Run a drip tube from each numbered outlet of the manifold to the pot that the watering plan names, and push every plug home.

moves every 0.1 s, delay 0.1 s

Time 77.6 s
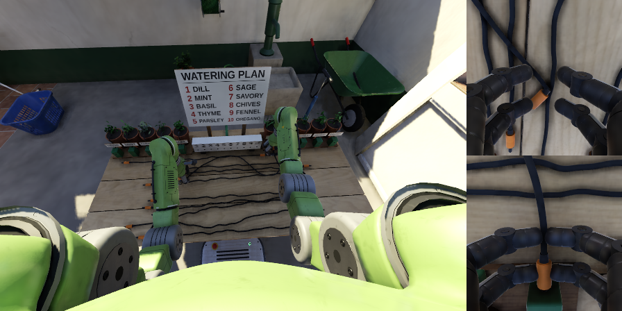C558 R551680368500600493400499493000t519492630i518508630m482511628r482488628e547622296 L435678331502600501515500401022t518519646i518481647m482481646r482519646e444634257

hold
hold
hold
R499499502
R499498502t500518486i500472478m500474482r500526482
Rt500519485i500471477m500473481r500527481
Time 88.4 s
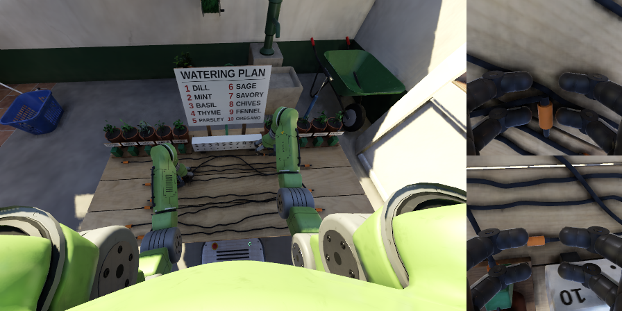C558 R536669361486599503401486494025t518480630i518520630m482520630r482480631e545626285 L431688328502600498417501445021t518519631i518482630m482481630r482519630e444633254

L500503499
L500503499i500497502
L500499499
Li500496503
Li500496503
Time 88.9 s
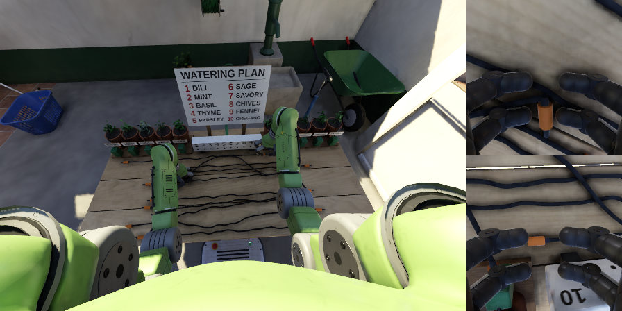C558 R536669361486599503401486494025t518480630i518520630m482520630r482480631e545626285 L431688329502600498417501445022t518519631i518482630m482481630r482519630e444633255

hold
hold
hold
hold
Li500496502
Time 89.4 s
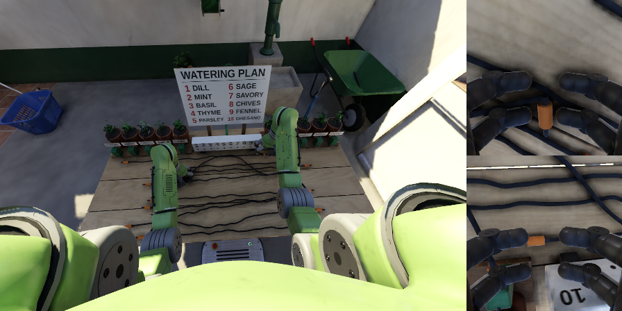C558 R536669361486599503401486494025t518480630i518520630m482520630r482480631e545626285 L431688329502600498417501445022t518519631i518482630m482481630r482519630e444633255

hold
hold
hold
Li500496503
hold
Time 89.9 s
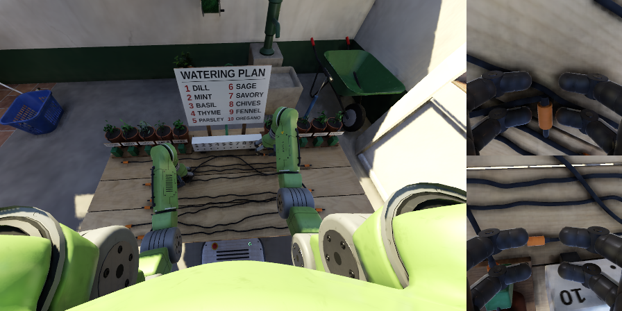C558 R536669361486599503401486494025t518480630i518520630m482520630r482480631e545626285 L431688329502600498417501445022t518519631i518481630m482481630r482519630e444633255

hold
Lt500498500i500499502m500501501r500499501
Lt500495499i500504500m500505500r500495500
Lt500495500i500505500r500495500
Lt500496500i500505500m500505500r500495500
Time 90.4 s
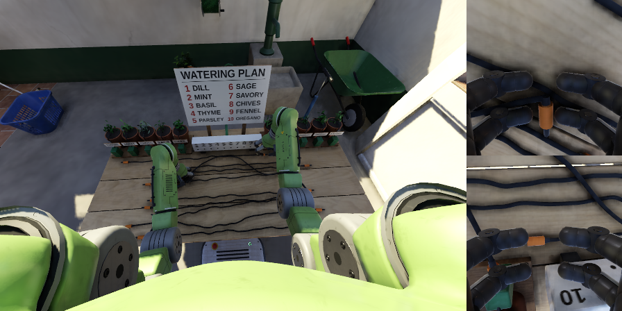C558 R536669361486599503401486494025t518480630i518520630m482520630r482480631e545626285 L431688329502600498417501445017t518516630i518483631m482483631r482517631e444633255

Lt500497500i500505500m500505500r500495500
Lt500497500i500505500m500505500r500495500
Lt500497500i500505500m500501500r500499500
Lt500497500i500505500m500500499r500500499
Lt500496500i500505500
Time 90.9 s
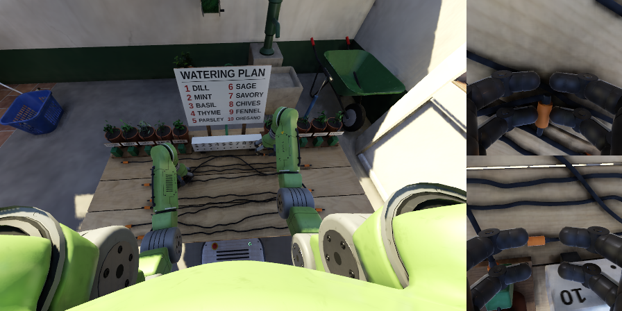C558 R536669361486599503401486494025t518480630i518520630m482520630r482480631e545626285 L431688329502600498417501445005t518511631i518490630m482487631r482513631e444633255

Lt500496500i500505500
Lt500496500i500505500
Lt500496500i500505500
Lt500496500i500505500
Lt500496499i500505500
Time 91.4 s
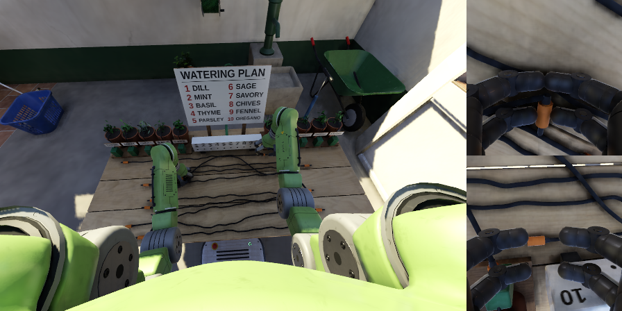C558 R536669361486599503401486494025t518480630i518520630m482520630r482480631e544626285 L431687329502600498417501445000t518506631i518493631m482486630r482514631e444633255

Lt500495499i500506499
Lt500495499i500506499
L499501498i500507499
Lt500495495i500508495m500506497r500494497
Lt501488490i500518487m500516490r500483490
Lt501482484i500527477m500525482r500474482
L500500499t500480482i500530473m500528478r500472478
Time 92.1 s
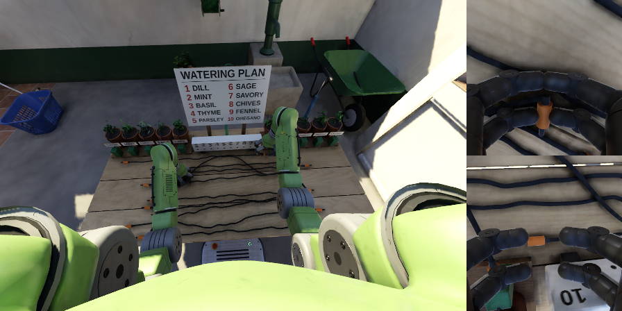C558 R536669361486599503401486494025t518480630i518520630m482520630r482480631e545626285 L431688328502600498417501445000t519504631i518494631m482488629r482512630e444633254

Li500530474
hold
Lm500528479
hold
hold
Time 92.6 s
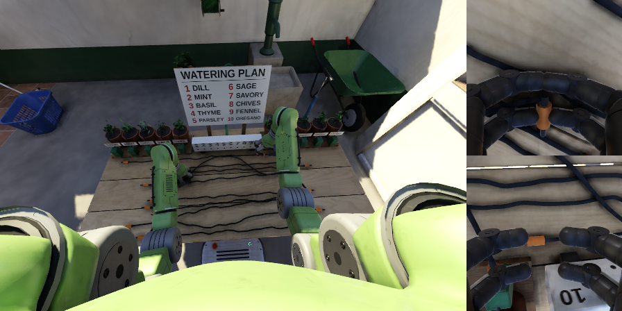C558 R536669361486599503401486494025t518480630i518520630m482520630r482480631e545626285 L431687328502600498417501445000t518503630i518494630m482488629r482512629e444633254

L500497499
L500493499
L500490499
L501490499
L500491499
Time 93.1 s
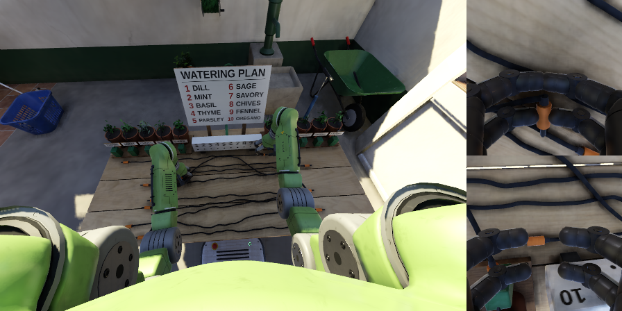C558 R536669361486599503401486494025t518480630i518520630m482520630r482480631e545626285 L431684328502600498417501445000t518503630i518494630m482488629r482512629e444632254

L500491500
L500493500
hold
hold
hold
Re500504502 Le500507503
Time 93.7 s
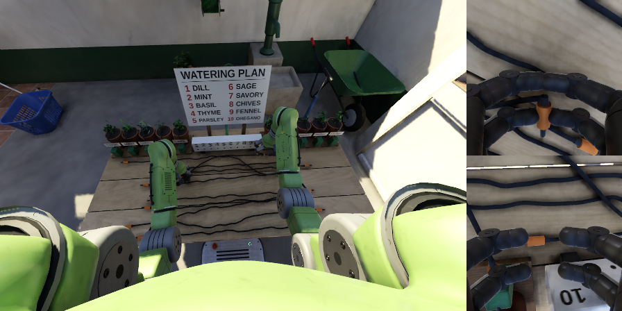C558 R536669361486599503401486494025t518480630i518520630m482520630r482480631e545626285 L431682328502600498417501445000t518503630i518494630m482488629r482512629e444631255

Le499512503
Le499514504
Re500498501 Le499512504
Le499512504
L499498498e499510503
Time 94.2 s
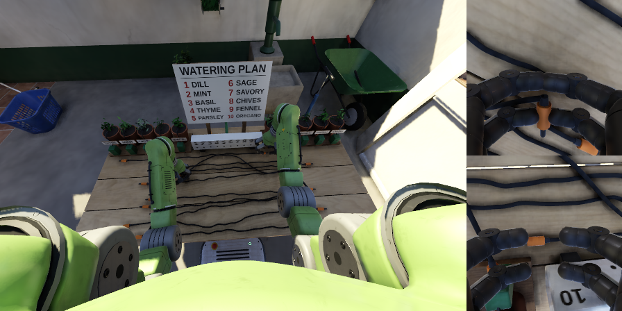C558 R536664361486599503401486494025t518480630i518520630m482520630r482480631e545623285 L431677329502600498417501445000t518503630i518494630m482488629r482512629e444633256

L495492493501499501500
L490483488502497502500
L489476480504495503500
L490473473505494504500
L496474465506495505500
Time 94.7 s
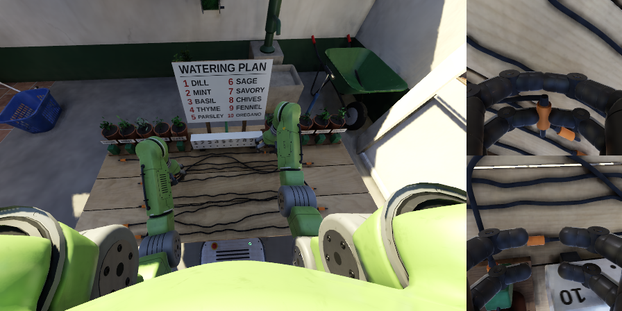C558 R536663361486599503401486494025t518480630i518520630m482520630r482480631e545622285 L428669323499600503420501441000t518503630i518494630m482489629r482511629e444632252

L500499499500500500500
hold
hold
hold
hold
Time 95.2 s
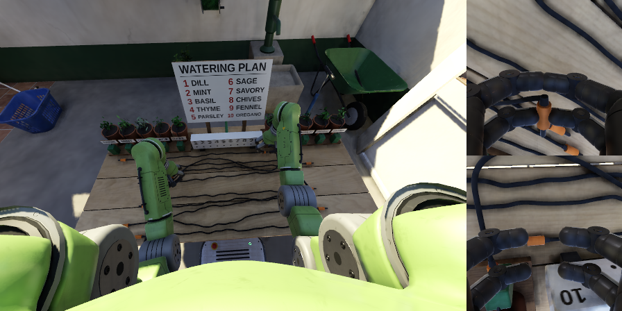C558 R536663361486599503401486494025t518480630i518520630m482520630r482480631e545622285 L427667321498600503420501440000t518503630i518494630m482489629r482511629e445631248

Re500496499 L501499496
L504500491502502501500
L506501485504503502500
L510503480505505504500
L512503479506506505500
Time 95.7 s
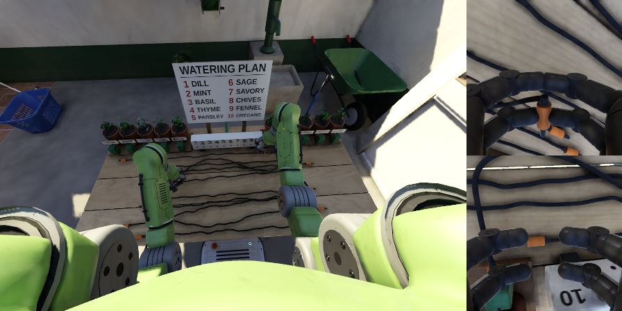C558 R536664361486599503401486494025t518480630i518520630m482520630r482480631e545622285 L429668318497600507419501442000t518503630i518494630m482489629r482511629e446633244

L515503482507507505500e504503465
L515502487507507504500
L518501494504509502500
L520500501500511500500
L522499507499512499500
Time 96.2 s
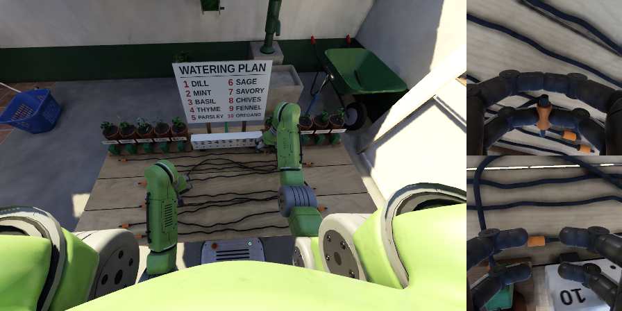C558 R536664361486599503401486494025t518480630i518520630m482520630r482480631e545622286 L438669312492598517410500456000t518503630i518494630m482489629r482511629e446635230

L522499511499512499500
L519499514498511499500
L516499517498511499500
L513500523497510499500
L510501528496509499500
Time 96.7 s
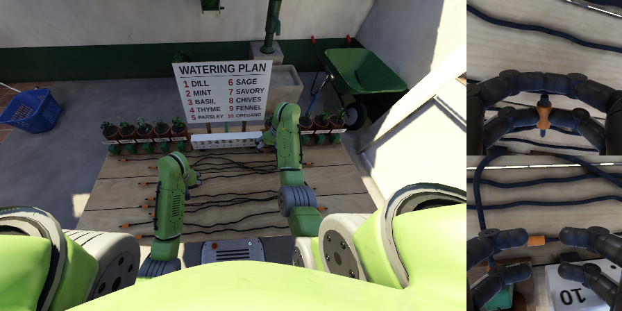C558 R536664361486599503401486494025t518480630i518520630m482520630r482480631e545622285 L447669319496599515404500473000t518503630i518494630m482489629r482511629e445635236

L506501532495508499500
L503501533496507498500
L501500533496507498500r500473479
L500500533496506499500
L500500533497505500500
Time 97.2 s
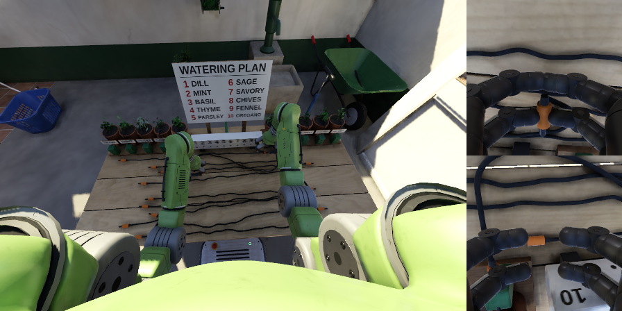C558 R536664361486599503401486494025t518480630i518520630m482520630r482480631e545622285 L449670336499600506401500486000t518503630i518494630m482489629r482511629e446632256

L500501533498503500500
L499502530498502499500
L499502526498502499500
L499502520
L500501515500501500500
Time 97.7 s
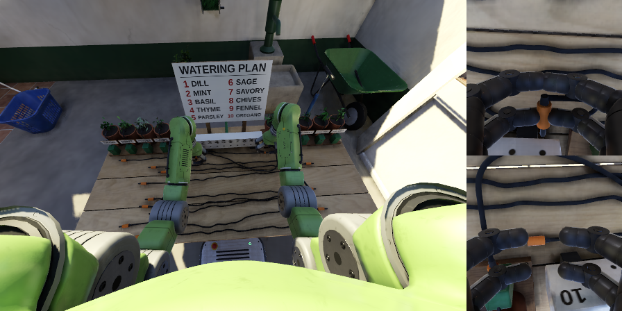C558 R536664361486599503401486494025t518480630i518520630m482520630r482480631e545622285 L449672351500600501400500492000t518503630i518494630m482489629r482511629e447628275

L500500507
hold
hold
hold
L500500500
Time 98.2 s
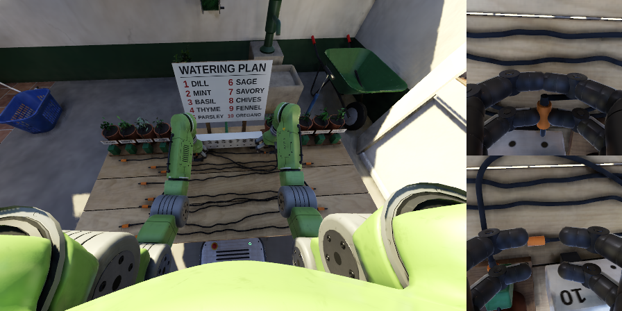C558 R536664361486599503401486494025t518480630i518520630m482520630r482480631e545622285 L449672354500600501400500492000t518503630i518494630m482489629r482511629e447627279

L499500502
L499500503
L498500504
L499500504501499500500
L499499505
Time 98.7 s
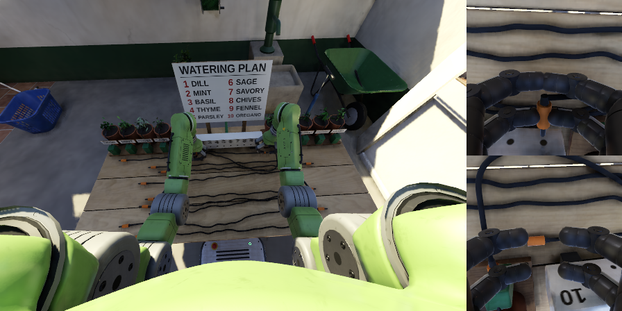C558 R536664361486599503401486494025t518480630i518520630m482520630r482480631e545622285 L448672356500600501400500492000t518503630i518494630m482489629r482511629e447627280

L499499505
L499500505
L499500505
L499499505
L499499504
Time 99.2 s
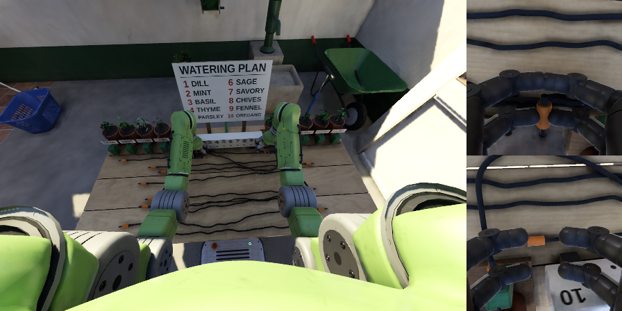C558 R536664361486599503401486494025t518480630i518520630m482520630r482480631e545622285 L448672359500600501400500491000t518503630i518494630m482489629r482511629e447626282

L499499503
L499499503
L499499503
L500499502
hold
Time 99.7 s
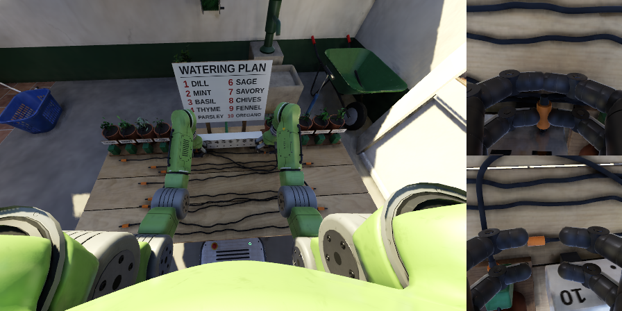C558 R536664361486599503401486494025t518480630i518520630m482520630r482480631e545622285 L448672361500600501400501491000t518503630i518494630m482489629r482511629e447626284

hold
hold
L499499501
L499499502
hold
L499499503
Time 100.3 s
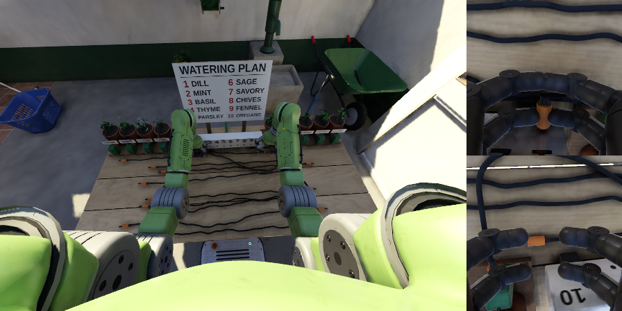C558 R536664361486599503401486494025t518480630i518520630m482520630r482480631e545622285 L448672361500600501400501491000t518503630i518494630m482489629r482511629e446626285

L499499504
L499499504
L499499504
L499499505
L498499506
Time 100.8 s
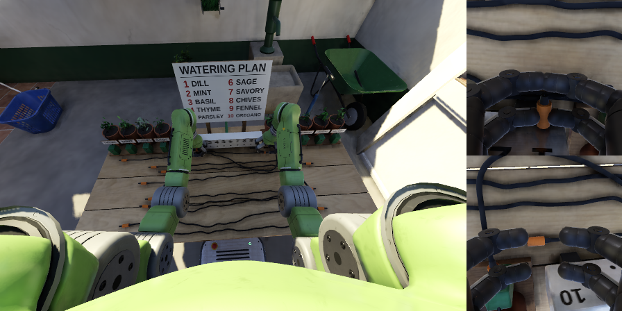C558 R536664361486599503401486494025t518480630i518520630m482520630r482480631e544622286 L448672362500600502400501491000t518503630i518494630m482489629r482511629e446625286

L498499506
L499498505
L499498505
hold
hold
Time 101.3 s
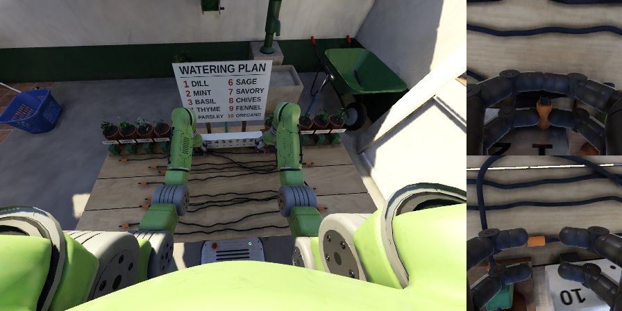C558 R536664362486599503401486494025t518480630i518520630m482520630r482480631e544622286 L448672364501600501400501491000t518503630i518494630m482489629r482511629e446625288

L499499502
L499500500
hold
hold
hold
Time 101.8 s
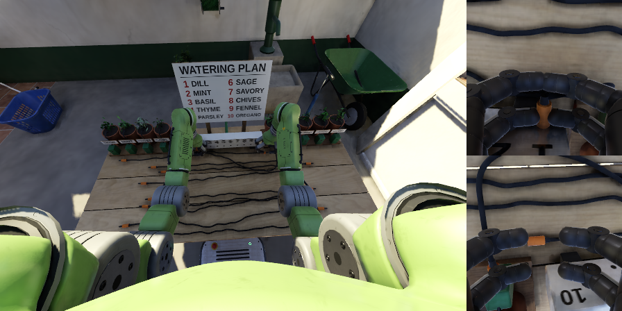C558 R536664361486599503401486494025t518480630i518520630m482520630r482480631e544622285 L448672363500600502400501491000t518503630i518494630m482489629r482511629e446625286

L500500498
L500500495
hold
hold
hold
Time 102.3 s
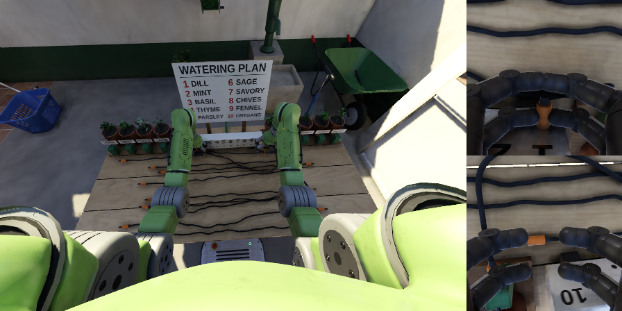C558 R536664361486599503401486494025t518480630i518520630m482520630r482480631e545622284 L448672362500600502400500491000t518503630i518494630m482489629r482511629e447625284

L500498498500500500500
hold
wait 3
Lt501486488i500524481m500522484r500478484
Lt501500496i500507493m500508495r500492495
Lt500513500i500490499m500495500r500505500
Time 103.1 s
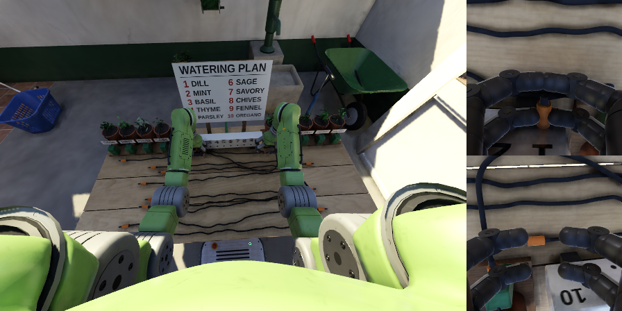C558 R536664361486599503401486494025t518480630i518520630m482520630r482480631e545622284 L448672362500600502400500492000t519504630i518495630m482489629r482511629e447625285

Lt500515501i500486500m500492501r500508501
Li500487502m500491501r500509501
hold
L500500499t500501500m500498501r500502501
hold
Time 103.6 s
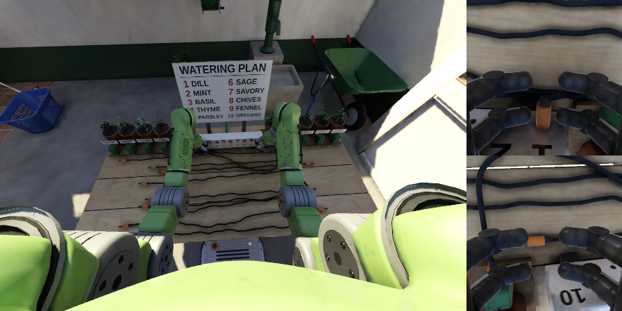C558 R536664361486599503401486494025t518480630i518520630m482520630r482480631e545622285 L448672362500600502400500492022t519519631i518482630m482480630r482520630e447625285

Lm500501500
hold
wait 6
Re500495500 L501490498e500492500
L499481495
L490478487502500500500
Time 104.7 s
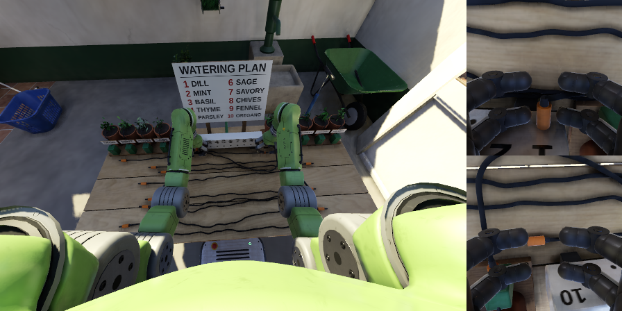C558 R536664361486599503401486494025t518480630i518520630m482520630r482480631e545622285 L448672361500600502400500491021t519519631i518482630m482481631r482519631e447625285

L480482479503501500500
L471486476503501500500
L465491475503501500500
L461495478
L459497483502501501500
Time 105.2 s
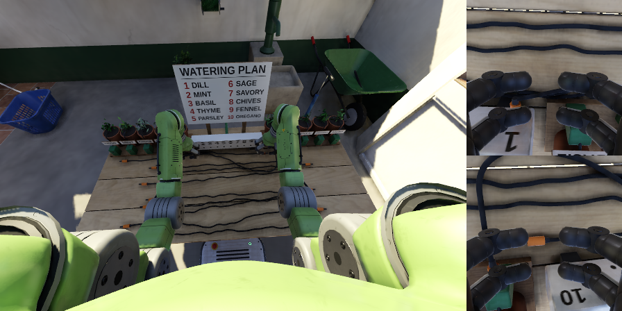C558 R536666361486599503401486493025t518480630i518520630m482520630r482480631e545623285 L437664353500600507400501493021t519519631i518481630m482481631r482519631e443626275

L457499490
L456500495
L455500498500500502500
L455501499
L455500499499500502500
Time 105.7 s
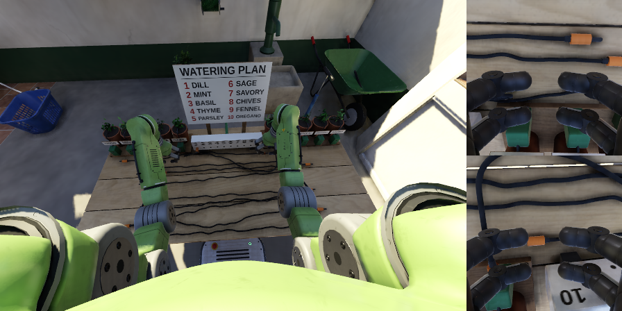C558 R536666361486599503401486494025t518480630i518520630m482520630r482480631e545623285 L415664348500600509400500494021t519519631i518481630m482481631r482519631e437626272

L455500498499500502500
L456501498
L456502499500499502500
L456502500500499503500
L456503500
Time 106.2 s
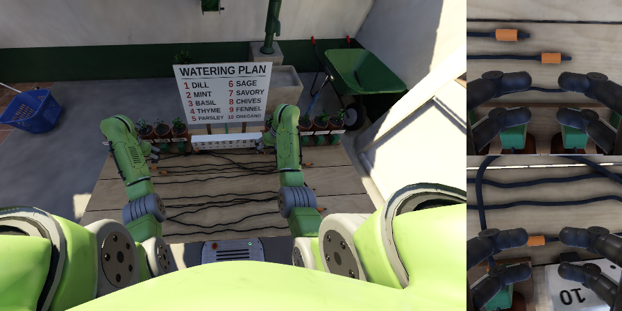C558 R536666361486599503401486494025t518480630i518520630m482520630r482480631e545623285 L390665348497600507400498493021t519519631i518481630m482481631r482519631e426623278

L457504500500500502500
L458505501499500503500
L458507502499500503500
L458509504500500504500
L462510505500500504500
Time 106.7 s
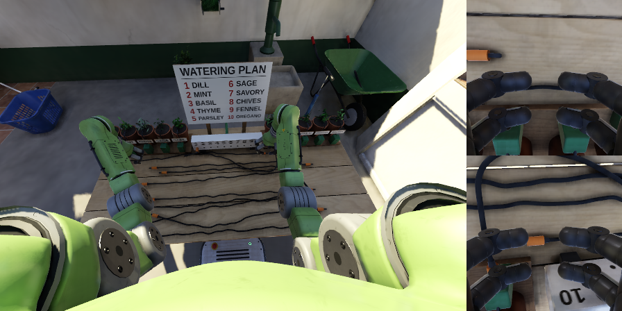C558 R536666361486599503401486494025t518480630i518520630m482520630r482480631e545623285 L367668348494600505400494493021t519519631i518481630m482481631r482519631e415619284

L469509505
L476507504500500502500
L483505503500500502500
L491502501
hold
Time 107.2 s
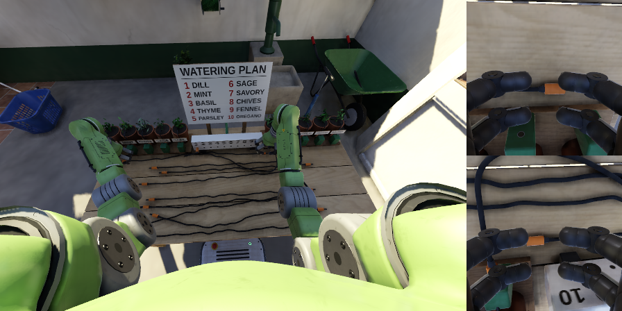C558 R537666361486599503401486494025t518480630i518520630m482520630r482480631e545623284 L354673351491600504401491494021t519519631i518481630m482481631r482519631e409616288

hold
hold
hold
hold
L502499500
hold
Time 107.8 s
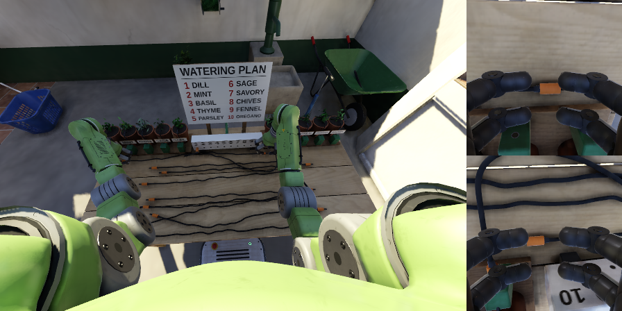C558 R536666361486599503401486494025t518480630i518520630m482520630r482480631e545623284 L353673351490599505401491493021t519519631i518481630m482481631r482519631e409616288

hold
hold
R500500500t500504500i500496500m500495500r500505500 Lt500495500i500505500m500505500r500495500
R500502501 L501500501
R499503502500499500500t500504500i500496500m500495500r500505500 L500500502m500505500r500495500
R499504503t500503500i500496500m500495500r500505500 L500501502t500497500i500505500m500505500r500495500
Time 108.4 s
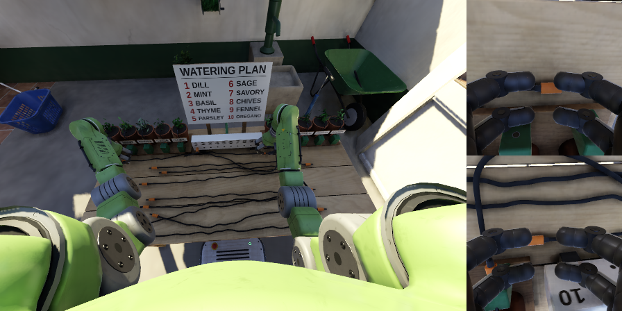C558 R536666362486599503401486493017t518483630i518517630m482516630r482484631e545623285 L353673352490599505401491493013t519514631i518486630m482485631r482515631e409615289

R499504503500499500500t500503500i500496500m500495500r500505500 L500501502t500497500i500505500m500505500r500495500
R500504503500499500500t500503500i500496500m500495500r500505500 L500502501t500497500
R500504502t500503500i500496500r500504500 L500501501t500500499i500501499m500502499r500498499
R499504502501499500500t500504500i500496500 L500501501t500495496i500509495m500510495r500490495
R499504502501499500500t500499500i500499500 L500501502t500498500i500500501m500501500r500499500
